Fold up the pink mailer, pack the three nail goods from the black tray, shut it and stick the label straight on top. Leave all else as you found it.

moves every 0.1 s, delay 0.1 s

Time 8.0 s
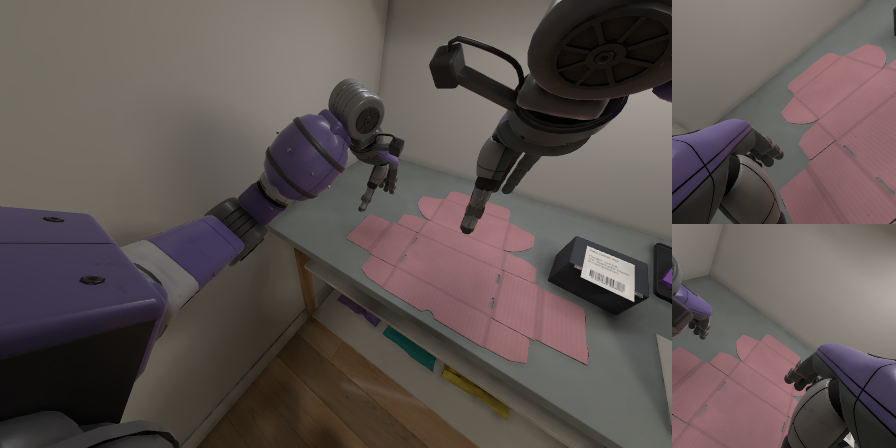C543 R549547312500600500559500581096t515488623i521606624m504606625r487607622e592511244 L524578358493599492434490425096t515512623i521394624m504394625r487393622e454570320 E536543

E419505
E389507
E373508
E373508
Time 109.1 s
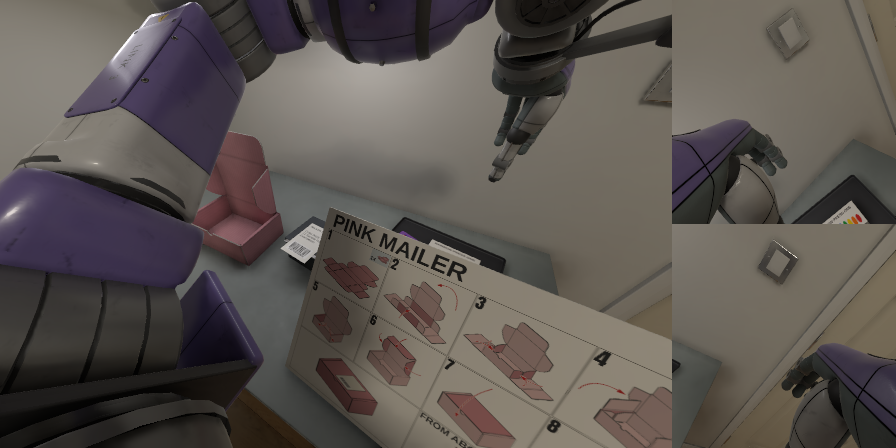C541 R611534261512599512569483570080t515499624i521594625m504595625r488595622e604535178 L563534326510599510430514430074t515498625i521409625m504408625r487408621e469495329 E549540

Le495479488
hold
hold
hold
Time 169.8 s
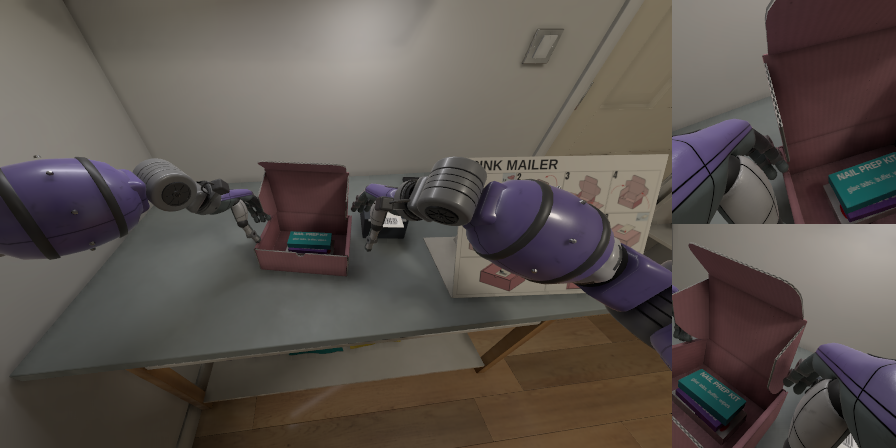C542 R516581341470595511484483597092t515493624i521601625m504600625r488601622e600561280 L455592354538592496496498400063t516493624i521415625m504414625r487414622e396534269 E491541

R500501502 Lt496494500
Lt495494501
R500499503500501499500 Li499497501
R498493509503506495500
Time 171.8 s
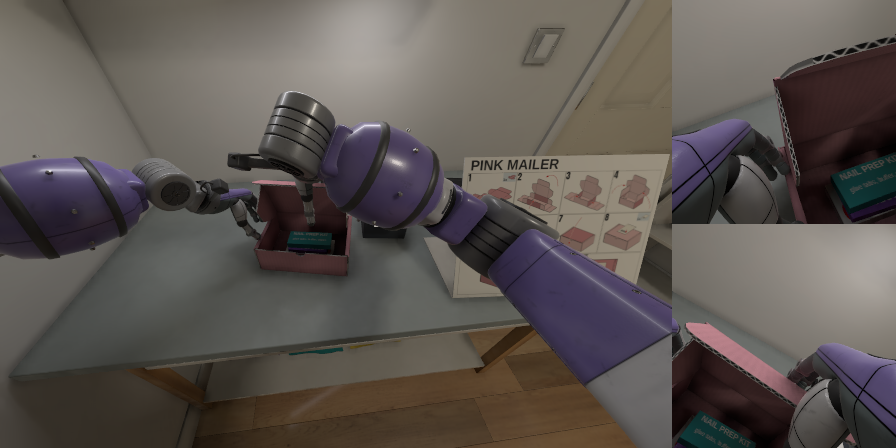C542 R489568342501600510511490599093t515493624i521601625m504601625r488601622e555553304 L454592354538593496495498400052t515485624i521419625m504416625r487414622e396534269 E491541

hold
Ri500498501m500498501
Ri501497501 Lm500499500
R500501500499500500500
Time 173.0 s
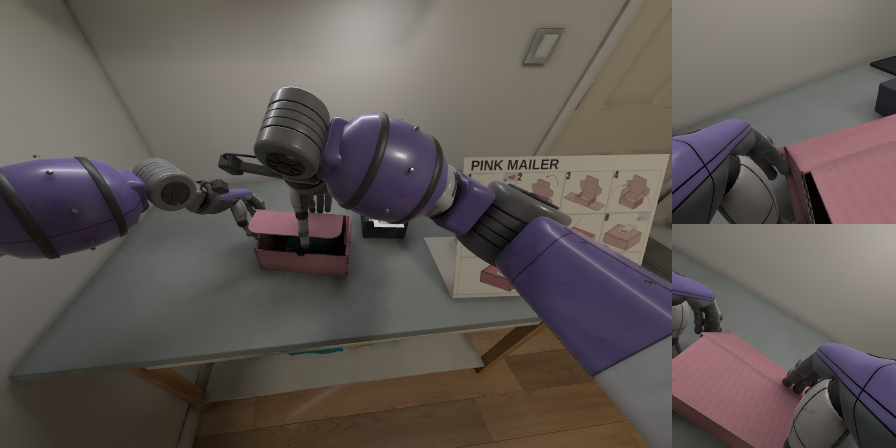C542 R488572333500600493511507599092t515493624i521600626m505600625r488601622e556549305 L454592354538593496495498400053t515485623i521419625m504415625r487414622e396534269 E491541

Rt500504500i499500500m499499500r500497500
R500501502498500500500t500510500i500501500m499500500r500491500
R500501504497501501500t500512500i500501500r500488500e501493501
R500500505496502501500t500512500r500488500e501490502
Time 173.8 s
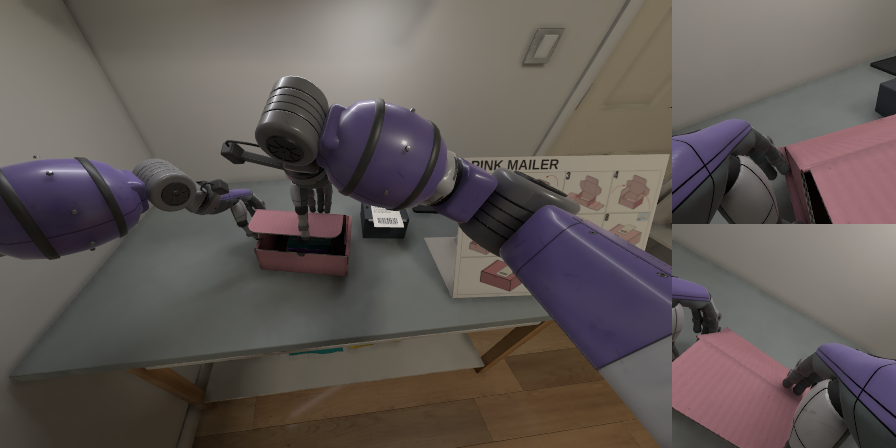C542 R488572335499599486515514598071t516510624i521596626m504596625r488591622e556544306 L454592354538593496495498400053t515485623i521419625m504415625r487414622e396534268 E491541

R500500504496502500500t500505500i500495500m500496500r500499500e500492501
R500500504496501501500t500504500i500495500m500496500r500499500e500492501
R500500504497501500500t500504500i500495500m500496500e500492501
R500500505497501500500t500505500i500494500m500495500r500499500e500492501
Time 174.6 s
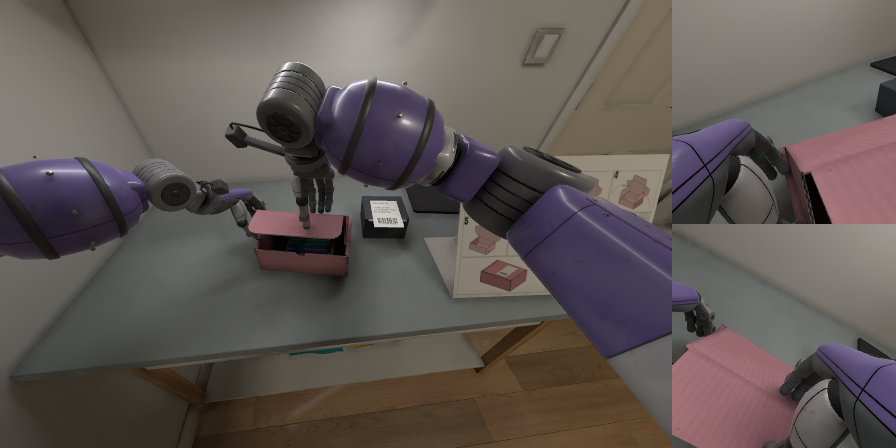C542 R488571338498598478519522596052t516521624i521586626m504589625r488589622e556537307 L454592354538593496495498400053t516485623i521419625m504415625r487414622e396534268 E491541

R500507502513500499500t499489501m500493500e507490500
R500509501516500498500i500498499
R500509501517500498500t500495500i500500499
R500508501517500499500i500501500
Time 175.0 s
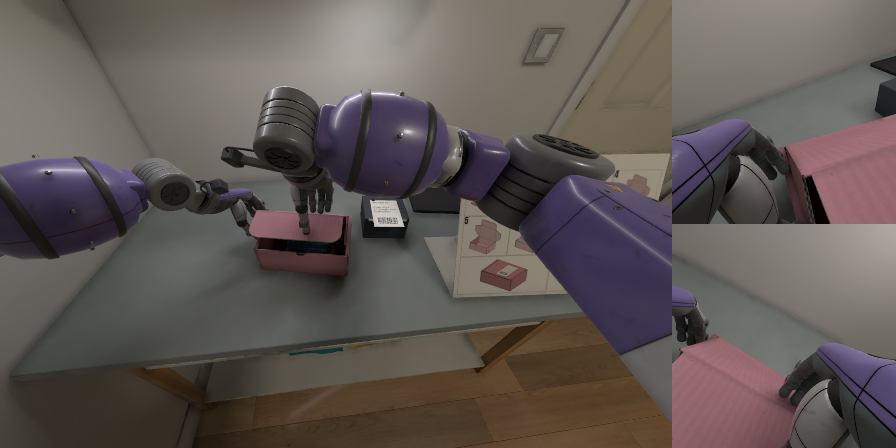C542 R488574339500600500519500598058t514510625i521583625m504582625r488585622e558535307 L454592354538593496495498400053t516485623i521419625m504415625r487414622e396534269 E491541

R501509501516500499500m500501500
R501510503514500498500m500502500
R500511505511500498500t501501500
R500511506508500499500
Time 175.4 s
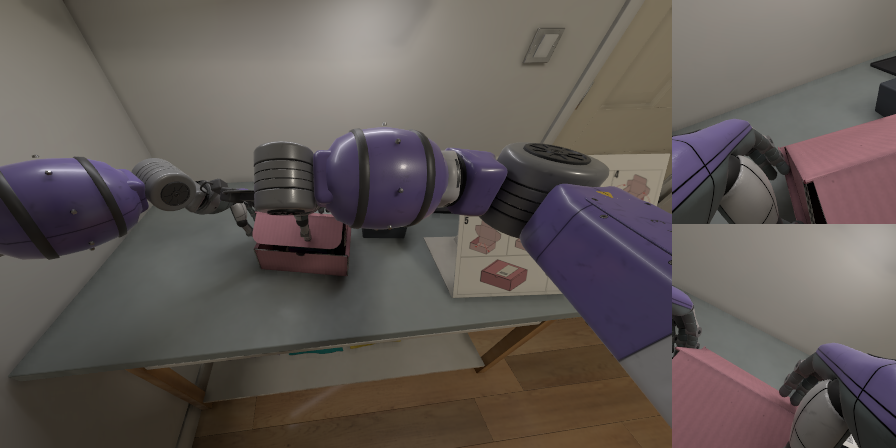C542 R488577340503598521518479596062t515507624i521584626m504583625r488585622e558537306 L454592354538593496495498400053t516485623i521419625m504415625r487414622e396534269 E491541

R501512508505500500500t501503500
R501513510
R501513512500500500500t501504501
R502513513498500500500t501505501e502502499
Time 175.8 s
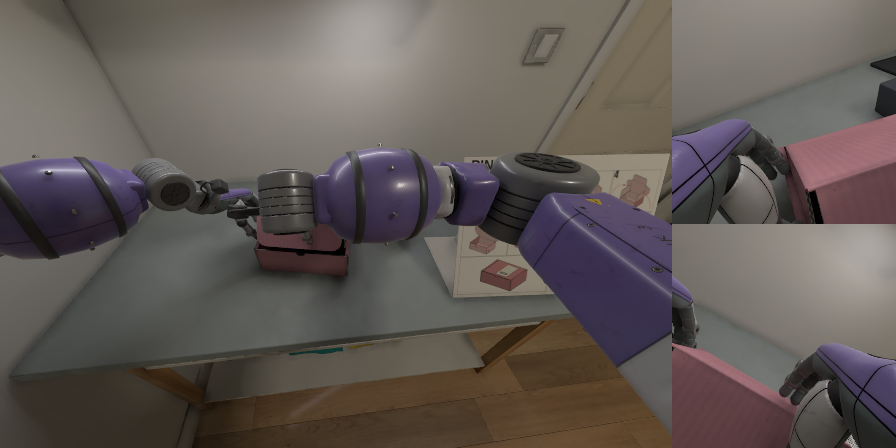C542 R489582343503597524518476595064t514506624i521584626m504584625r488585622e559540306 L454592354538593496496498400053t516485623i521419625m504415625r487414622e396534269 E491541

R502514512497500500500t502507501e502502499
R501513506501500500500
R500511498506500500500t502508500
R499509495508500499500i500497500m500497500r500495500
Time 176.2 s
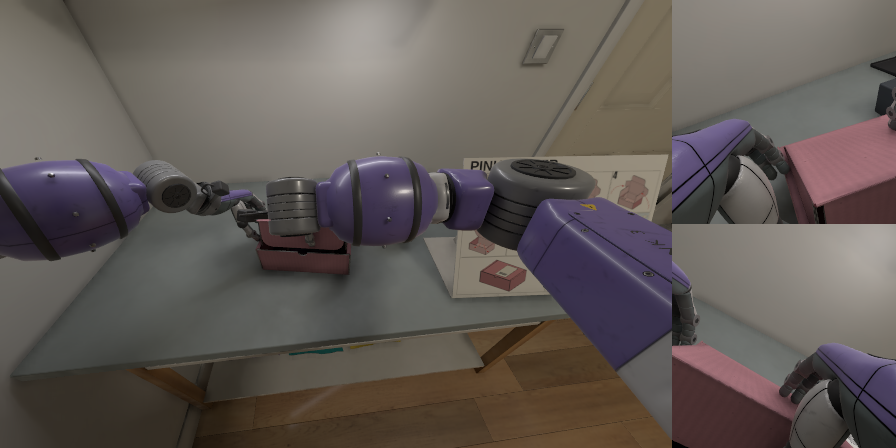C542 R489586345503596526518474595064t514507625i521585626m504586625r488585622e559542306 L454593354538593497496498400056t516487624i522418625m504415625r487414622e396535269 E491541

R499509495507500499500t501506500i500496500m500495500
R499506497i500495500r500495500
Ri500495500m500493499r500499500
Rt501506500
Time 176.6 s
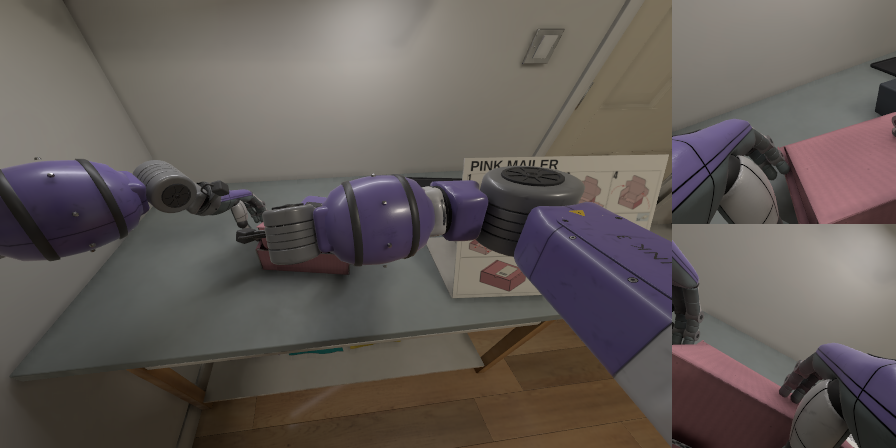C542 R489588344504594533518467593062t514508625i521583626m504586625r488582622e558544306 L454593354538592497496498400056t516488624i522418625m504415625r487414622e396535268 E491541

Rm500494499
R499502497501500500500t501504500i500497500m500496500
R500503488505497499500t500501500i500499500m500499500
R501504478509494497500t500499500i500501500m500501500r500501500e502501500
R501507475506493497500t500499500r500499500
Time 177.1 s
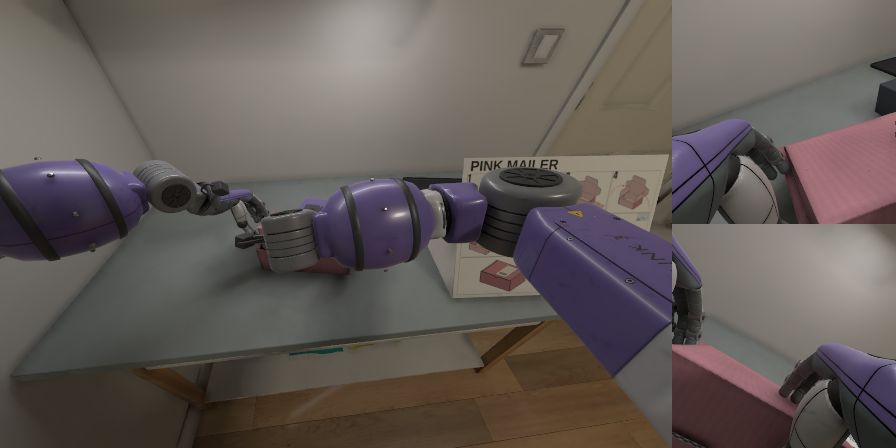C542 R489588341504592538514461591061t515509625i521584626m504586625r488583622e559544306 L454593354538592497496498400056t516488624i522418625m504415625r487414622e396535268 E491541

R500509478501495499500t499500500i500499500r500499500
R499514483495498500500t500501500m500499500r500499500
R498516489492499500500i500497500
R497517494493500500500i500496500m500498500
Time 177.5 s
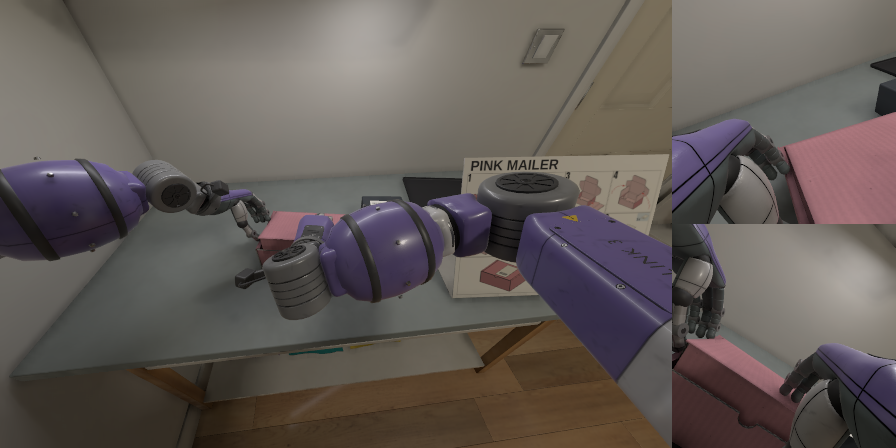C542 R489593332503593537508462592063t514508625i521585626m504587625r488582622e559547305 L454593354538592497496498400056t516488624i522418625m504415625r487414622e396534268 E491541

R498513498496500500500
R499508499m500497500
hold
hold
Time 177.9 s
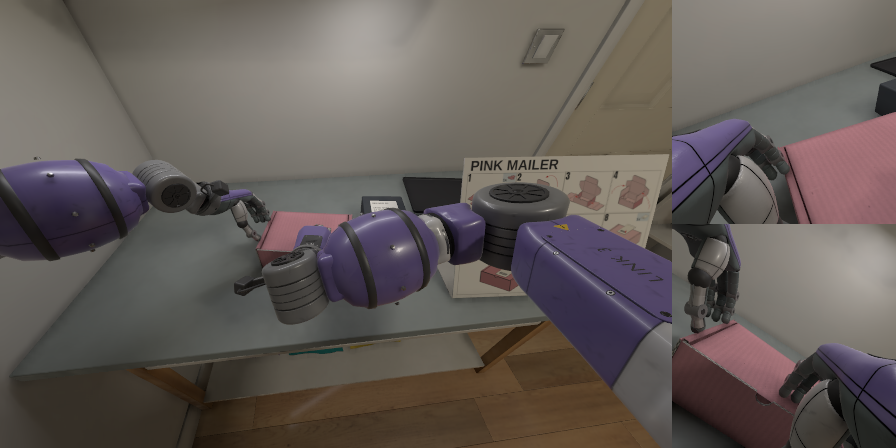C542 R488597331503594535508465593062t514508625i521583626m504587625r488582622e558549305 L454593354538592497496498400056t516488624i522418625m504415625r487414622e396534268 E491541

R502493499e501494501 L501506498
R504484497m500497500e503488502 L501500499
R506480497i500502500m500499500r500503500 L501494500
R509481497501500500500t501502500i500497500m500497500r500497500 L500489501500501501500i499497500
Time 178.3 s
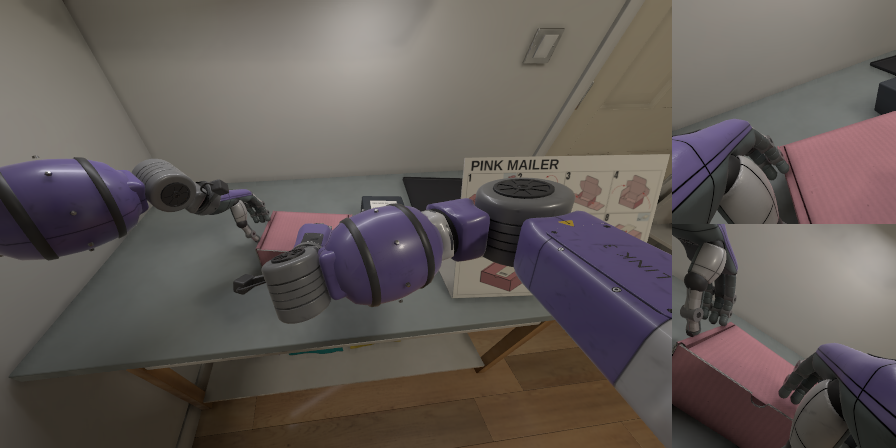C542 R489592330503594534508466594060t514508625i521582626m504584625r488582622e560545305 L455592353537593496496497400060t515491624i521416625m504415625r487414622e396534268 E491541

R517485499503500500500t501508500i500492500m500492500r500491500 L500487502501503504500t500501500i500499500
R526490503504499500500t501511500i500488500m500488500r500488500 L500489502502506507500
R536496507506498499500t500511500i500488500m500488500r500488500e538492492 L501492503503509511500
R544499510508498499500t500511500i500494500m500489500r500495500e546491487 L502495503503510513500
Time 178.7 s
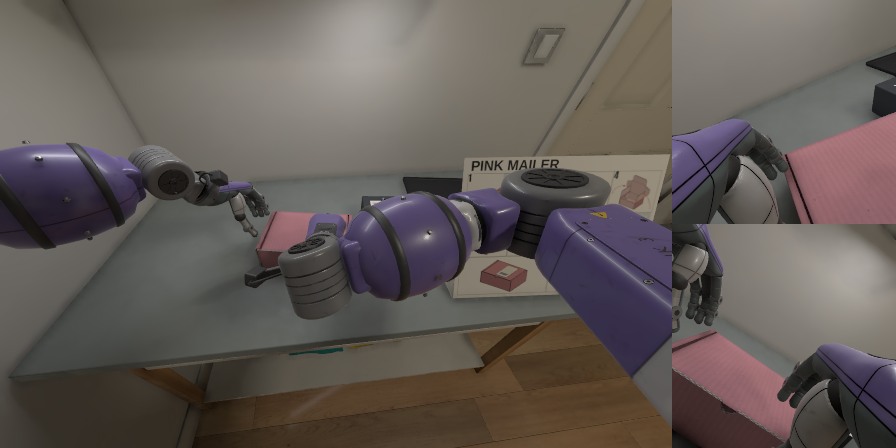C542 R498587330502592538507461592043t515517625i521574626m504575625r488574622e571542303 L454588354530595495489499401062t515491624i521415625m504415625r487414622e397531269 E491541

R550501511509498500500t500509500i500494500m500495500r500495500e552494480 L502495503504511514500
R551502511510498500500t500504500m500496500e553496475 L501496503504512514500t500496500i500504500m500503500r500503500
R551503512510498499500t500500499i500498500m500499500e551497470 L501496503503511514500t500490500i500509500m500508500r500508500
R548504514510498499500t500505499i500496499m500497499e548498467 L501496503503509512500t500487500i500512500m500512500r500512500
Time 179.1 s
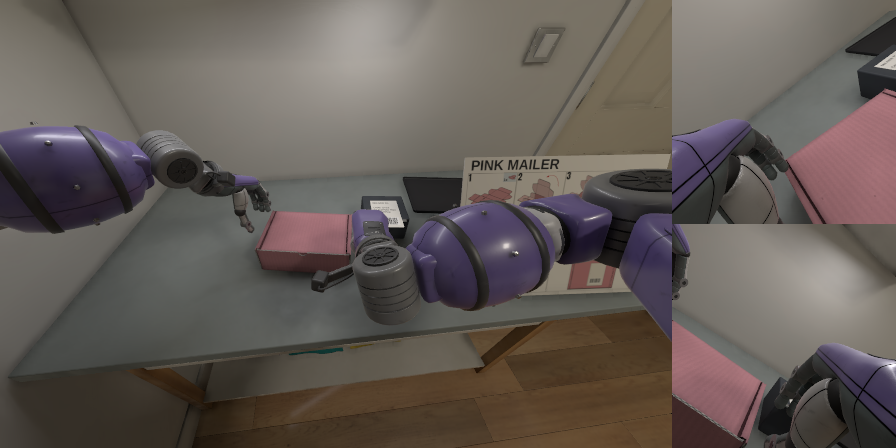C542 R522586336502585553503447585027t515525625i521566626m504567625r488567622e593540292 L454585355507600498471500404055t515488624i521418625m504418625r487417622e400527273 E491541

R536506522511499500500t500502500i500500499m500499500e530501476 L501498501502506507500t500488500i500512500m500512500r500512500
R523508529512499500500 L500500500t500490500i500512500m500512500r500513500
R511506522509499500500i500502500m500501500 Lt500492500i500511500m500512500r500513500
Lt500492500i500505500m500507500r500506500
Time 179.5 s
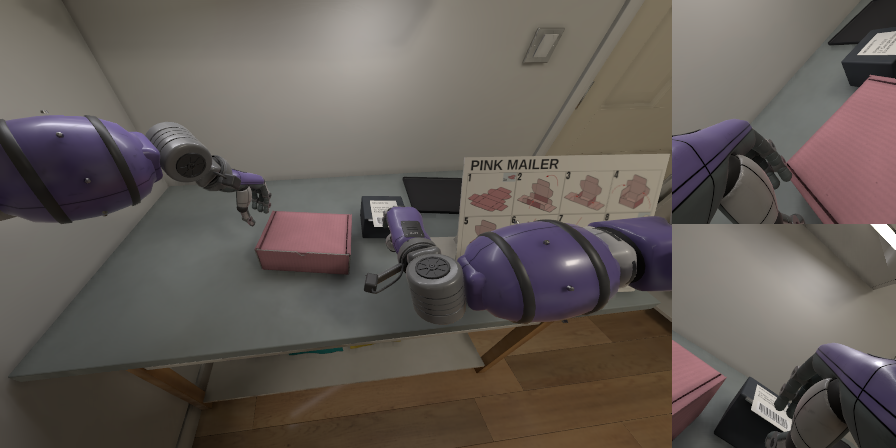C542 R533589346501576565501435576024t515527624i521566625m504566625r488567622e602541285 L454585356500600500466500406027t515475624i521433625m504433625r487433622e401526273 E491541

Lt500493500i500505500m500505500r500505499
Lt499498500i500503500m500503500
Lt499498500
Lt500496499i500503499
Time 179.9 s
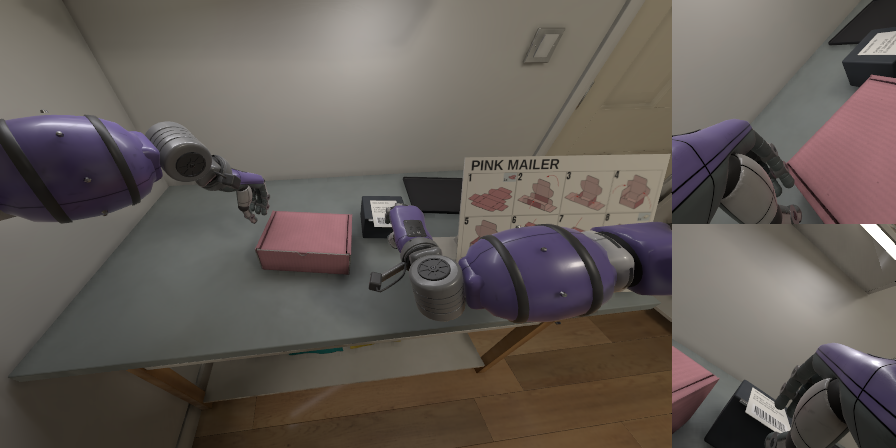C542 R533589346501575566501434575024t515527625i521566625m504566625r488567622e602541285 L454585356500600500466500406016t515469624i521438625m504438625r487437621e401526273 E491541

Lt500499500i500501500
Lt501497500i500502500m500501500
Lt501492498i500505499m500503499
R500499500 Lt500499500i500501500m501500500
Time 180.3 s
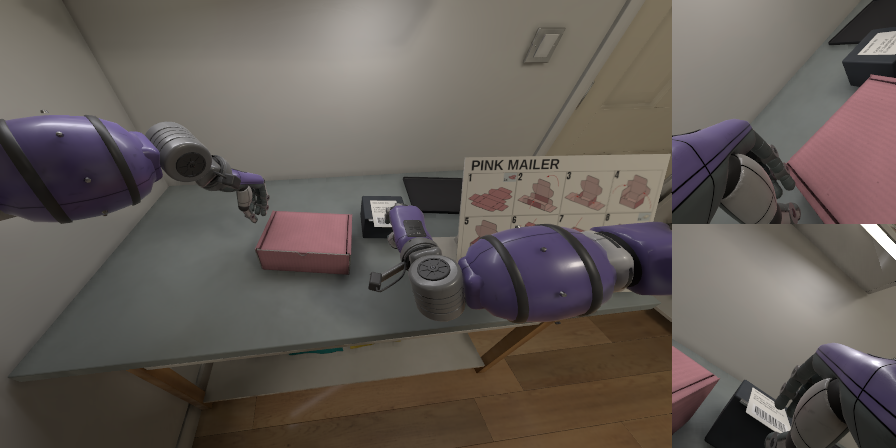C542 R533589346501576566501434576024t515527625i521566625m504566625r488567622e602541285 L454585356500600500466500406010t516465624i521441625m504440625r487438621e401526273 E491541

Lt499502500i500498500m500499500
Lt499505502i500496501
hold
hold
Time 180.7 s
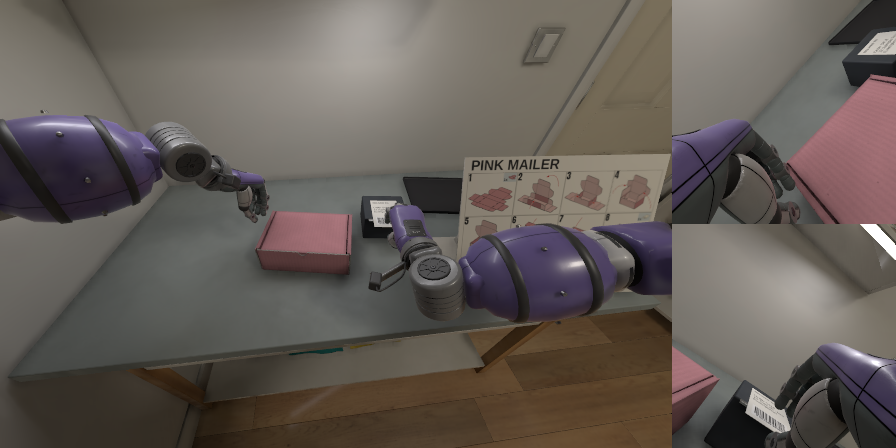C542 R533588346501576566501434576024t515527625i521566625m504566625r488567622e602541285 L454585356500600500466500406014t515468624i521439625m504439625r487438621e401526273 E491541

R500506505506501500500
R501512510513501500500
R501516512516500499500
R501514511515500499500e488516506
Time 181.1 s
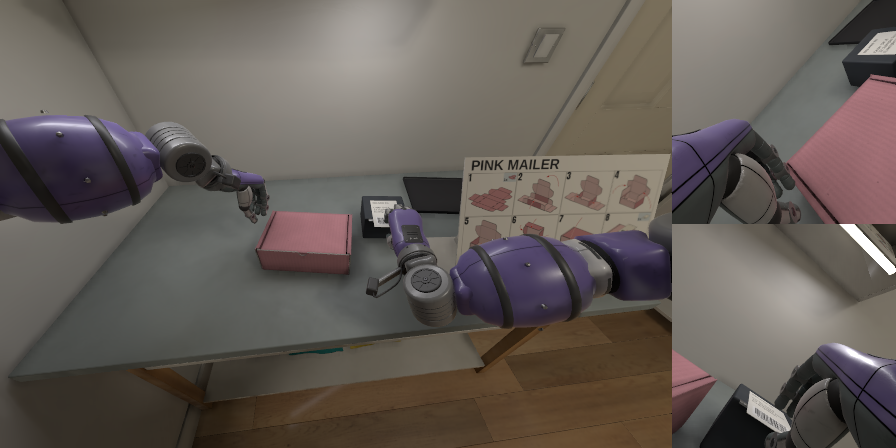C542 R533593350502563578501422563025t515527625i521566625m504567625r488567622e599547286 L454585356500600500466500406014t515468625i521439625m504439625r487438621e401526273 E491541

R501511511512500500500
R500508513508500500500
R500504515504500500500
R500500515
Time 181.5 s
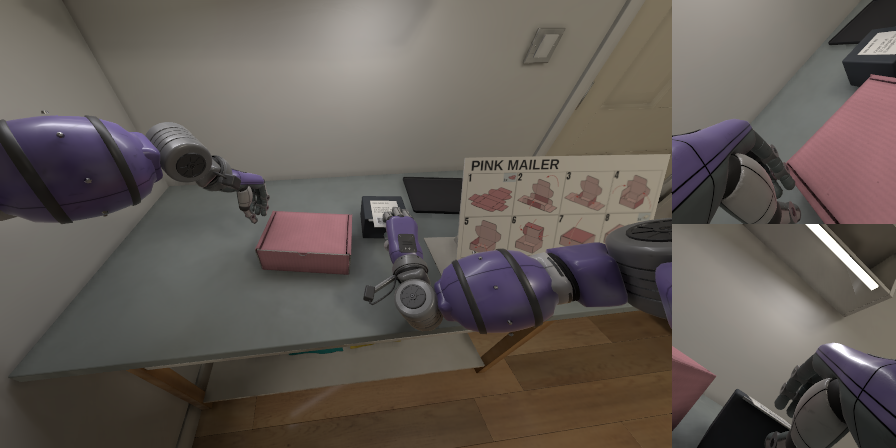C542 R534595356502555584501416555025t515527625i521566625m504567625r488567622e595551288 L454585356500600500466500406014t515468625i521439625m504439625r487438621e401526273 E491541

R501500510
hold
hold
Rt500503500i500499500m500498500r500497500
Rt500506500i500497500m500496500r500495500
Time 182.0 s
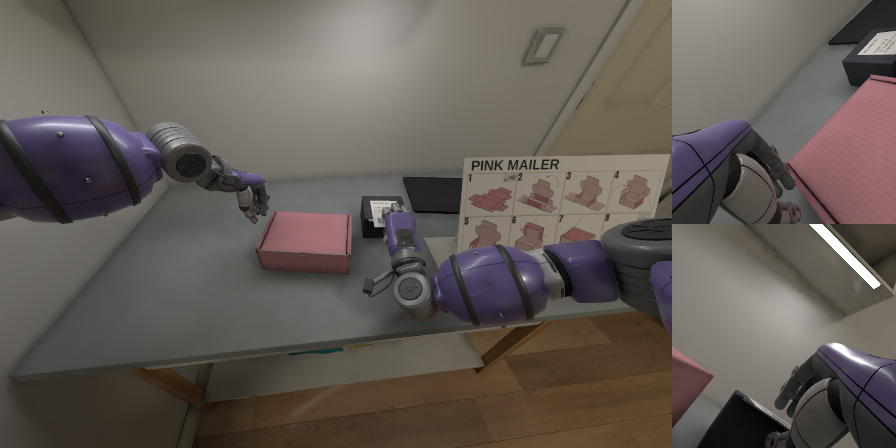C542 R534595358502555584501416555024t515528625i521566625m504566625r488567622e595551289 L454585356500600500466500406014t515468625i521439625m504439625r487438621e401526273 E491541

Rm500496500r500495500
Rt500505500i500496500m500496500r500495500
Rt500505500i500496500m500496500r500495500
Rt500505500m500496500r500495500
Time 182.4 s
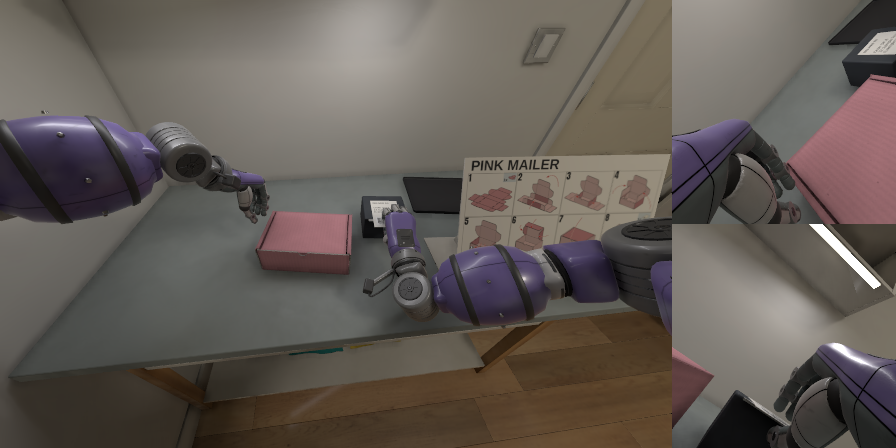C542 R534595358502555584501416555013t515534625i521562625m504561625r488560622e595551289 L454585356500600500466500406014t515468625i521439625m504439625r487438621e401526273 E491541

Rt500505500i500496500m500495500r500495500
Rt500505500i500496500m500495500r500495500
Rt500505500i500496500m500495500r500495500
Rt500505500i500496500m501500500r500495500
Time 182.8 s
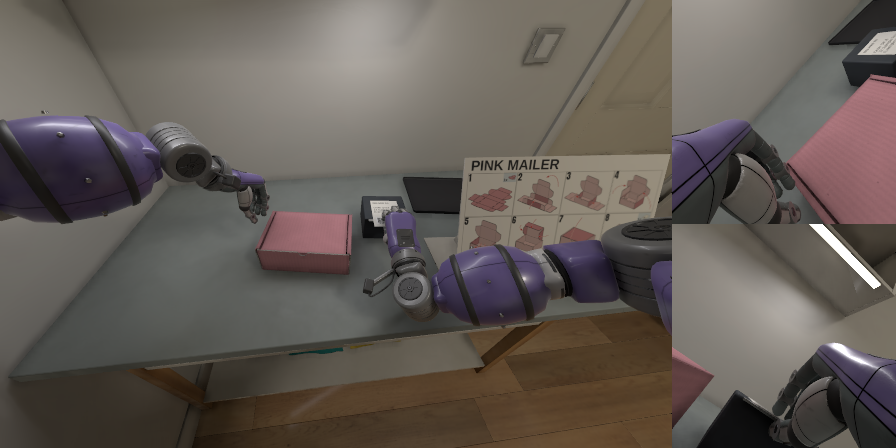C542 R534595358502555584501416555003t515539625i521557625m504557626r488554622e595551289 L454585356500600500466500406014t515468625i521439625m504439625r487438621e401526273 E491541

Rt500500499i500496500m500500499r500499499
Rt500502499i500499500m500499499r500498499
Rt500509497i500497499m500496499r500497499
Rt501516495i499494498m500495499r500498499
